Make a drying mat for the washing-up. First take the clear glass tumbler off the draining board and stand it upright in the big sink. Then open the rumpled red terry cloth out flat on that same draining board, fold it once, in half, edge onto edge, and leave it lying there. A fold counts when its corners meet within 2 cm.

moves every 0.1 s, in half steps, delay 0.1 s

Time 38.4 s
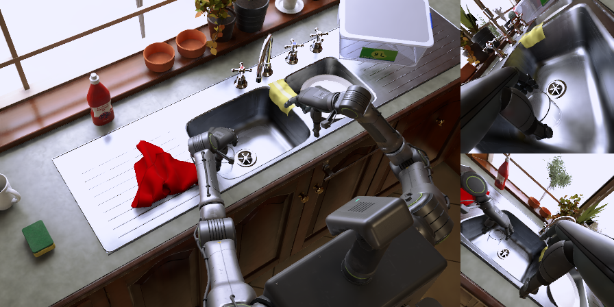C554 R570840535488598513431482570083t518487647i518624647m507552588r488547579l474546571e655849496 L511895539505599510456511411099t517503648i525386650m505386649r485386645l468388628e505845428

L498368497
L495368496
L481370496497496499500
L464374492497490499500
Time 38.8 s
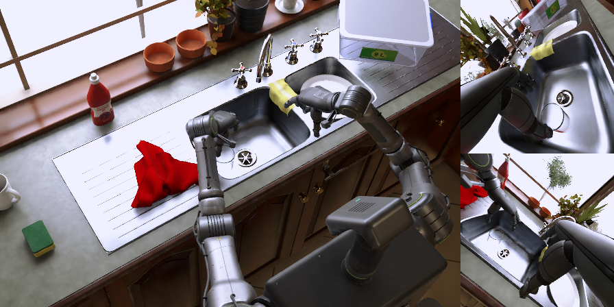C554 R570840535488598513431482570083t518487647i518624647m507552588r488548579l474546571e655849496 L511873539505599510456511411099t517503648i525386650m505386649r485386645l468388628e504841431

L437394488497480499500
L415420484500470500500
L408446484500468500500
L421464485500472500500
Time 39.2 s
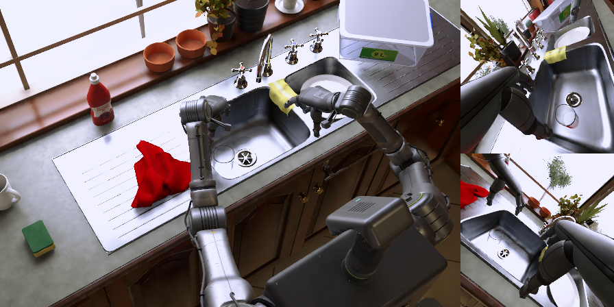C554 R570840535488598513431482570083t518487647i518624647m507552588r488548579l474546571e655849496 L501854538504599510466510407099t517503648i525386650m505386649r485386645l468388628e498836433

L447478489500482500500
L474488493
hold
L498498497
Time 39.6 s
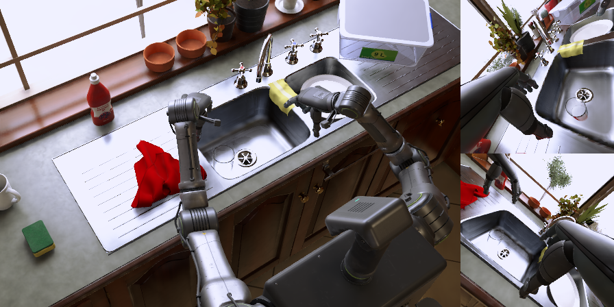C554 R570840535488598513431482570083t518487647i518624647m507552588r488548579l474546571e655849496 L490849536503599510479511403099t517503648i525386650m505386649r485386645l468388628e492836431

hold
hold
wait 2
L499498498
hold
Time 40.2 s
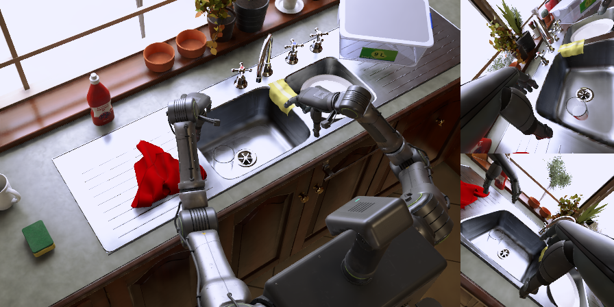C554 R570840535488598513431482570083t518487647i518624647m507552588r488548579l474546571e655849496 L490849536502599510479510403099t517503648i525386650m505386649r485386645l468388628e492836431

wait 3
Li499499500
Lt501501500i498497500m500512499r500505500l499498499
Lt501505500i496494499m500538486r500530494l501514504
Lt500508499i494492498m502556459r501557471l505549495
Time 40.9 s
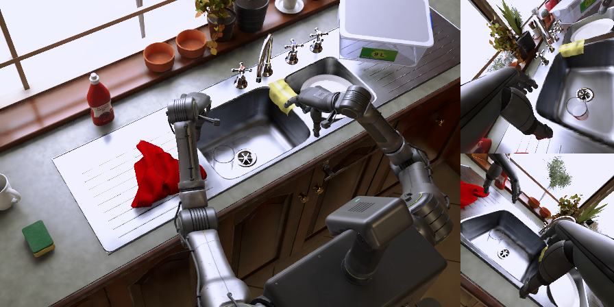C554 R570840535488598513431482570083t518487647i518624647m507552588r488548579l474546571e655849496 L490850537502599510479510403099t518504648i524385650m505389649r485387645l468388628e492835432

Lt500508499i495493498m503543449r503557443l508563465
Li497496499m502521462r503530446l505544444
Lr502508467l502513453
Lm500502492l500500479
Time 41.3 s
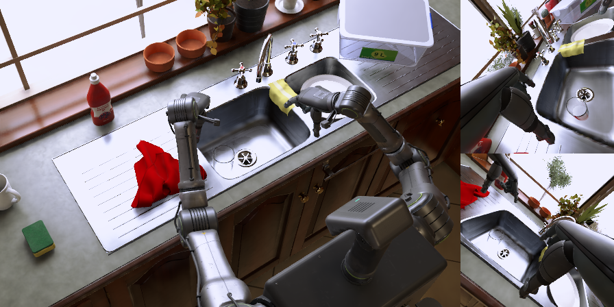C554 R570840535488598513431482570083t518487647i518624647m507552588r488548579l474546571e655849496 L490850536502599510479510403084t518513647i518376648m507446597r488452591l475455595e492836432

Lm500501494r500501496l500499492
Lr500500497l500499496
Lr500500498
hold
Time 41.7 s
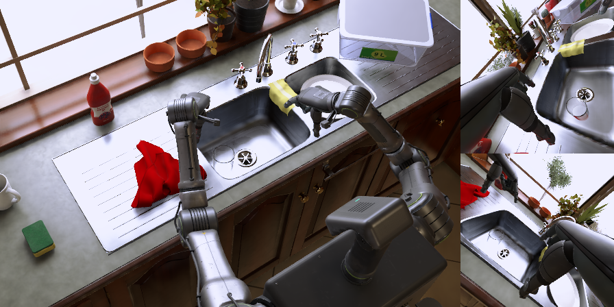C554 R570840535488598513431482570083t518487647i518624647m507552588r488548579l474546571e655849496 L490850537502599510479510403083t518513647i518376648m507448589r488452579l474454572e492836432

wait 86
R479500497t500501500i500496501 L490496488t500496501i500505501
R456502498499498498500t500504501i500490502 L477492479502502499500t500492501i500509501
R422504498497496499500t500507501i500488501 L457486466503504498500t500490501i500511501
R396504498498494497500t500509501i500488501 L443480456506504498500t500490500i500511500
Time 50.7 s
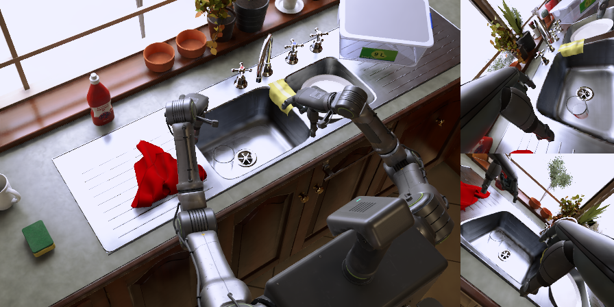C554 R566840535488598512431483570077t518490647i518617649m507552588r488548579l474546571e650851496 L488849535503599511478511403073t518507648i518384649m507448588r488452578l474454571e491836431

R379506498498494497500t500510500i500489500 L434478450506506498500t500490500i500510500
R372508498498494497500t500510500i500490500 L432478447506506498500t500489500i500510500
R370508499499494498500t500511500i500490500 L432476447503506498500t500489500i500510500
R370508499501494497500t500511500i500490500 L432476444503506498500t500489500i500511500
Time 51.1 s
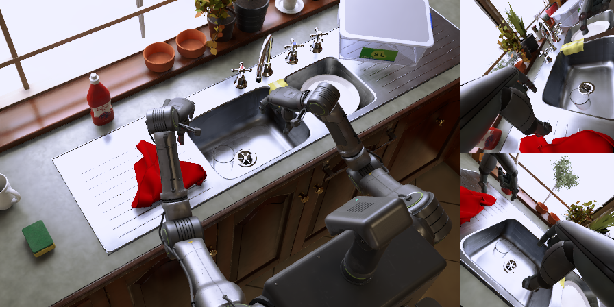C554 R545842535489599509428486568057t518503648i518602649m507552588r488548579l474546571e623858494 L477846527504599515475515404053t518494648i518397649m507448588r488452578l474454571e482840426

R370508499501494497500t500511500i500489500 L432476444503506498500t500489500i500511500
R370508499501494497500t500510500i500489500 L430476443505508497500t500490500i500506500
R370510499501494497500t500510500i500495500 L427478443505508497500t500491500i500504500
R370512499501494497500t500510500i500496500 L426480441505508497500t500497500i500504500
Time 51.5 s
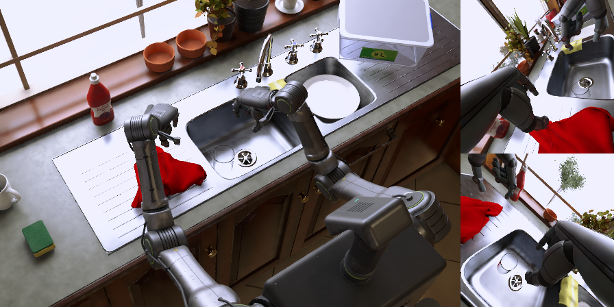C554 R523844535490599508425488565037t518516648i518589649m507552588r488548579l474546571e597858487 L465842517505598517471518406034t518480648i518408649m507448588r488452578l474454571e471841419

R372514498499494498500t500502499i500495499 L426482438506506498500t500497500
R372516498499494498500t501513498i502482497m500500497r500500497l501501498 L424480435506506498500t500497500i500504500l501500499
R374518496499494498500t500501500i500499500m500500501r501500500l501500500 L418482429505508497500t499500500i499500500l501500500
R374522496i500503501m500500501r500500501 L412482424505510497500t500497500i500503500
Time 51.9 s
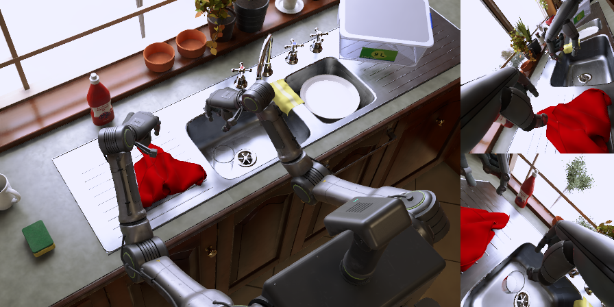C554 R500847535492600505422491562020t519527647i519577648m508552587r488548577l475547570e578853482 L452839507507598521468522408028t518476648i518412649m507449588r488452578l475454571e459841410

R377524494499496498500t499498501i499509501 L406484418507512496500t500501500i499500500
R383526493499498498500 L404486415507512496500t500500499
R390528493499498498500 L402488411507512496500t500501500i500499500
R396530494499500498500 L403488413507512496500
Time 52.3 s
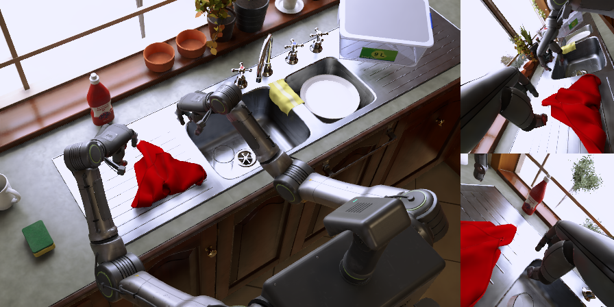C554 R478852533495600503420494560026t518525648i518586649m508552588r488548579l475546571e564845477 L435836492511596524462526411028t518476648i518412649m507449588r488452578l475454571e444839396

R399530495499500498500 L404492412507512496500
R401530495499498498500 L407492413505512497500
R410528494 L415492417505512497500
R418526496500500500500 L422494424505512497500
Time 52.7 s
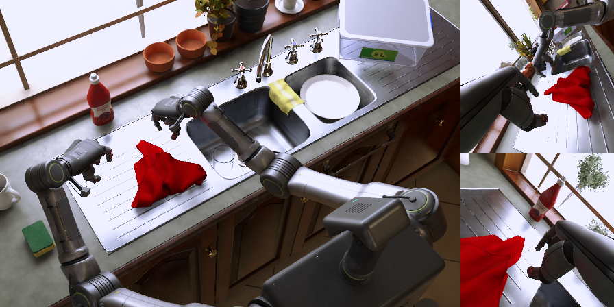C554 R459857531498600501419498559025t518526648i518586649m508552588r488548579l475546571e553833475 L418835477515595527456531416028t518476648i518412649m507449588r488452578l475454571e432835381

R436520497500500500500 L436494439505510497500
R451514498 L452494452
R474508500 L471494471502504499500
R491502501
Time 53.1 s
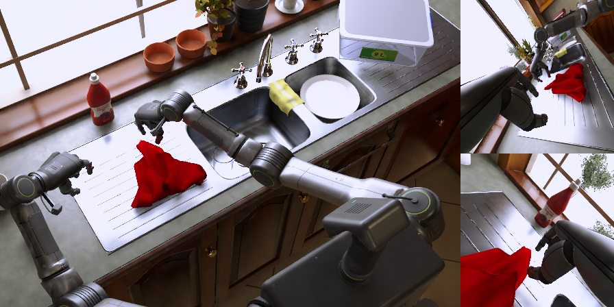C554 R447862530500600500419500558025t518526648i518586649m508552588r488548579l475546571e544819474 L407834466518594529452534419028t518476648i518412649m507449588r488452578l475454571e425830371

hold
hold
hold
R505496497500500500500
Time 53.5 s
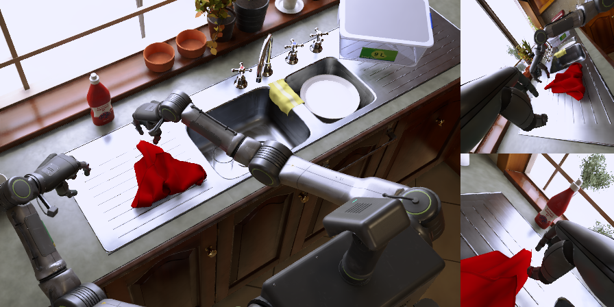C554 R446862531499600501419498559025t518526648i518586649m508552588r488548579l475546571e543817474 L406834466518594529452534419028t518476648i518412649m507449588r488452578l475454571e425829370

hold
L504498499
L507498500
L508496502
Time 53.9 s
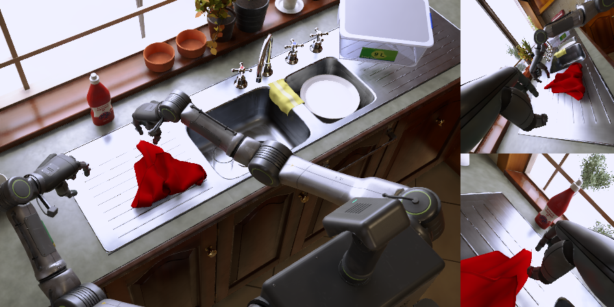C554 R446862531499600501419499559025t518526648i518586649m508552588r488548579l475546571e543817474 L406834466518594529452534419028t518476648i518412649m507449588r488452578l475454571e425829370

hold
L504496499
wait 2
R506518498
R506538498500502500500
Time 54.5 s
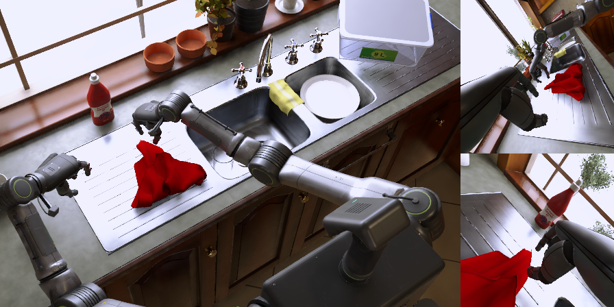C554 R446862531499600501419499559025t518526648i518586649m508552588r488548579l475546571e543817474 L406834466518594529452534419028t518476648i518412649m507449588r488452578l475454571e425829370

R508552497
R506550498501502502500
R506544498
R508538497
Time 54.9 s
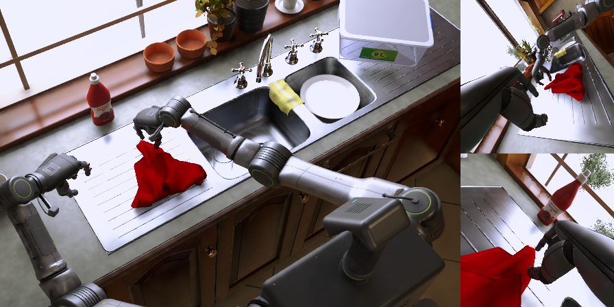C554 R446869531499600501420499560025t518526648i518586649m508552588r488548579l475546571e543818473 L406834466518594529452534419028t518476648i518412649m507449588r488452578l475454571e425829370

R508524497
hold
hold
hold
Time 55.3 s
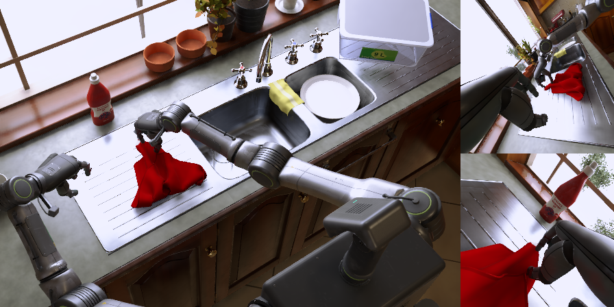C554 R446874531499600501420498560025t517526648i518586649m508552588r488548579l475546571e543817473 L407834465518594529452534419028t518476648i518412649m507449588r488452578l475454571e425829370

hold
R508506497t501503500
Rt500506500i499496500
hold
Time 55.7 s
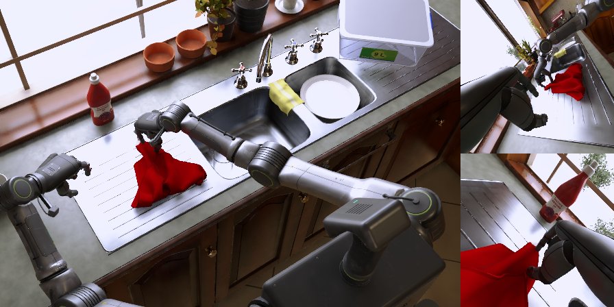C554 R446874531499600501420499560025t517526648i518586649m508552588r488548579l475546571e543817473 L407834466518594529452534419028t518476648i518412649m507449588r488452578l475454571e425829370

Ri500496500 L503498501
Rt501504500i500496500
Rt501504500i500496500
Rt501504500i500496500
Rt501504500i500496500
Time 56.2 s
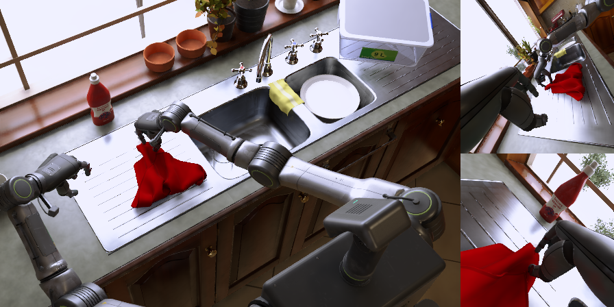C554 R446874531499600501420498560017t517531648i518581649m508552588r488548579l475546571e543817473 L407834466518594529452534419028t518476648i518412649m507449588r488452578l475454571e425829370

Rt501504500i500496500
Rt500504500i500495500
Rt500504500i500495500
Rt500504500i500495500
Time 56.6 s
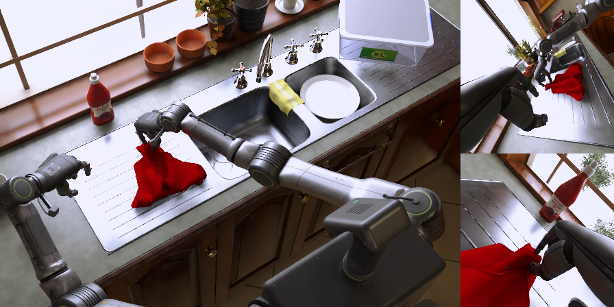C554 R446874531499600501420498560011t517535648i518576649m508552588r488548579l475546571e543817473 L407834466518594529452534419028t518476648i518412649m507449588r488452578l475454571e425829370

Rt501504500i501495500
Rt501504500i501495500
Rt501504500i501495500
Rt500504500i500495500
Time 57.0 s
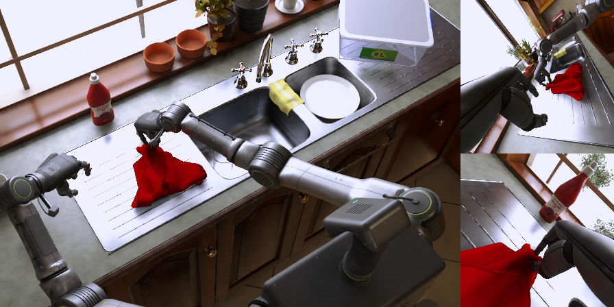C554 R446874531498600501420498560004t517540648i519570649m508552588r488548579l475546571e543817473 L407834466518594529452534419028t518476648i518412649m507449588r488452578l475454571e425829370

Rt500504500i500495500
Rt500504500i500495500
Rt500505500i501494500
Rt500505500i501494499
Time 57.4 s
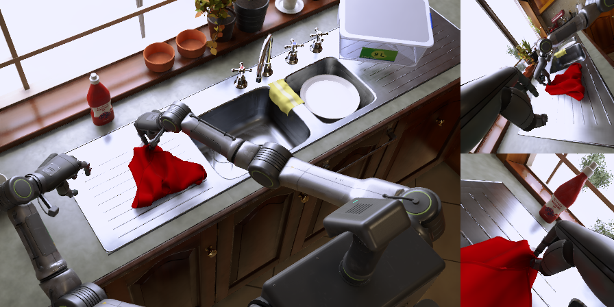C554 R446874531498600502420498560000t517544648i519565650m508552588r488548579l475546571e543818473 L406834466518594529452534419028t518476648i518412649m507449588r488452578l475454571e425829370

Rt500506500i501493498
Rt501509497i501490497r500500499
Rt503524491i505475490m500500497r500500497l500501498
Rt505537482i508462480m500500496r500500496l500500497
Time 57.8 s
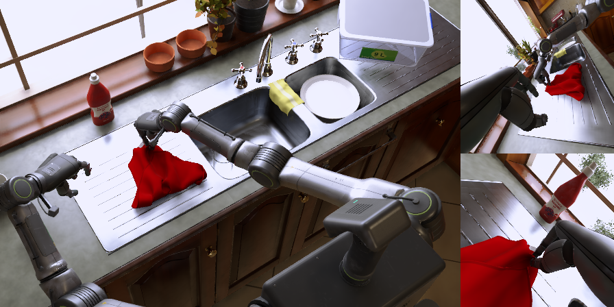C554 R446874531498600501420498560000t517545649i519564650m508552588r488548579l475546571e543818473 L407834466518594529452534419028t518476648i518412649m507449588r488452578l475454571e425829370

Rt506541480i509459477l501500497
Rm500500496r500500496l501501497
Rm500500496l501501497
Rm500500496r500500497l500500497
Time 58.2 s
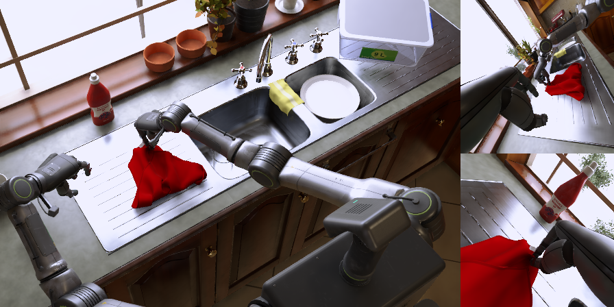C554 R446874531498600501420498560000t517546648i520562650m508552584r488548574l475547567e543818473 L406834466518594529452534419028t518476648i518412649m507449588r488452578l475454571e425829370

Rm500500496r500501497l500500497
Rm500500496r500501497
Rr500501497l500501497
Rm500501497r499501497
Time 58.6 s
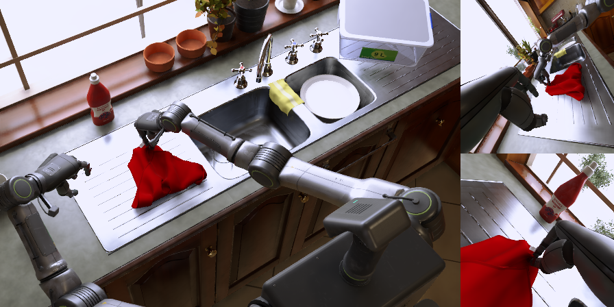C554 R446874531498600501420498560000t517546648i520562650m508552578r489548570l475548563e543818473 L407834466518594529452534419028t518476648i518412649m507449588r488452578l475454571e425829370

Rl500501498
Rm500501498r499501498l500501499
Rr500502499l500501499
hold
Rr500502499
hold
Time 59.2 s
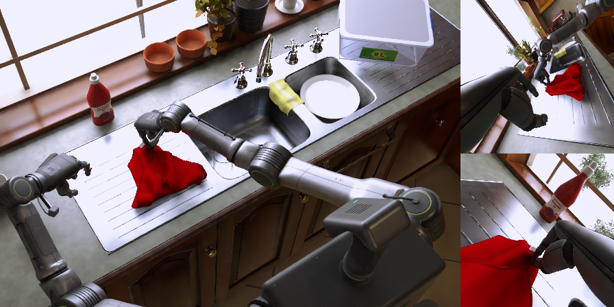C554 R446874531498600501420498560000t517546648i520562650m508553575r488551567l474550560e543818473 L407834466518594529452534419028t518476648i518412649m507449588r488452578l475454571e425829370

R510492493499496503500
R513470491500492507500
R517440489502486513500
R517410486504480517500
R520392482504474521500
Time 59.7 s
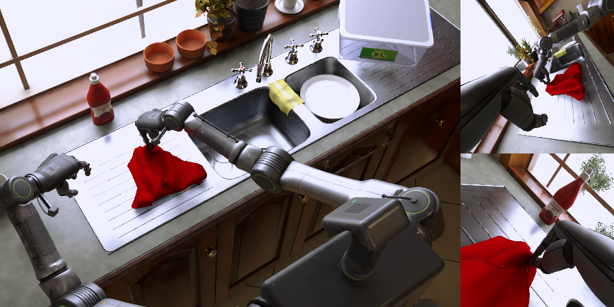C554 R447870531495600502418495557000t517546648i520562650m508553575r488551566l474550560e546824473 L406834466518594529452534419028t518476648i518412649m507449588r488452578l475454571e425829370

R519380481505470523500
R520374482504468524500
R520370482504468524500
R521368481505468526500
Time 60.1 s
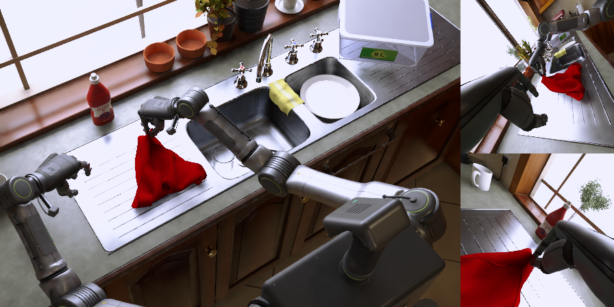C554 R449851528481598503411482542000t517546648i520562650m508553575r488551566l474550560e551831475 L406834466518594529452534419028t518476648i518412649m507449588r488452578l475454571e425829370

R523368480505468526500
R524372477505468526500
R523378480504470524500
R522386479503470522500
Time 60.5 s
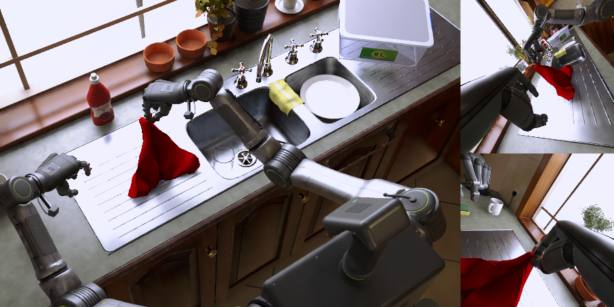C554 R451829525467594501409467524000t517546648i520562650m508553575r488552566l474550560e556829482 L406834466518594529452534419028t518476648i518412649m507449588r488452578l475454571e425829370

R522390479503472522500
R524392477503472522500
R525392476503474522500
R525394476503474519500
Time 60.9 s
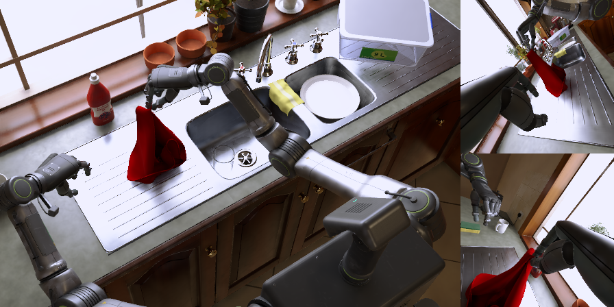C554 R454809521454589497411455508000t517546648i520562650m508553575r488552566l474550560e559824488 L406834466518594529452534419028t518476648i518412649m507449588r488452578l475454571e425829370

R525394476503474519500
R525394476504472521500
R525398476504474521500
R524406477503476519500
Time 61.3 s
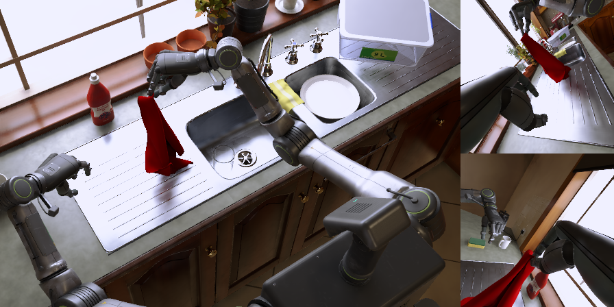C554 R457791517445583491417444493000t517546648i520562650m508553575r488552566l474550560e562817494 L406834466518594529452534419028t518476648i518412649m507449588r488452578l475454571e425829370

R520422482501480516500
R515444486500484512500
R509468492
R507486496
